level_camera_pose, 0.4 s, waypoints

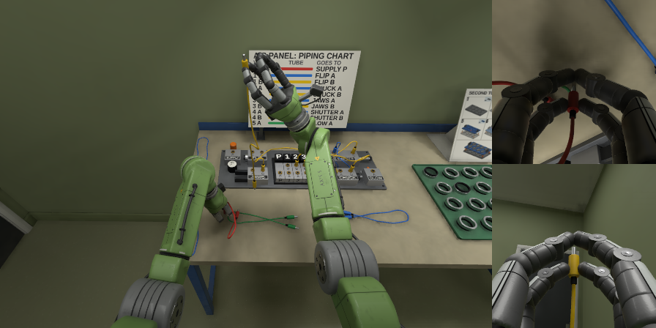R 20 223 511, -64 -76 11, 23 -5 97, 0, tips 18 -6 147, 18 6 148, -18 11 147, -18 -12 146. L -87 707 453, 16 98 14, -65 -1 76, 0, tips 18 6 146, 18 -6 146, -18 -12 147, -18 11 147. Base. Head 0 46. Camera 743, 0 72 70, 100 0 0
R505556378436424511523495597000t500500500i500500500m500500500r500500500 L478677363516598514435499576000t500500500i500500500m500500500r500500500 B500500500 E500500

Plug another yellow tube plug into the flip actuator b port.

Rt500506497i500489495m500492497r500508497 Lt500496498i500506498m500510496r500490496
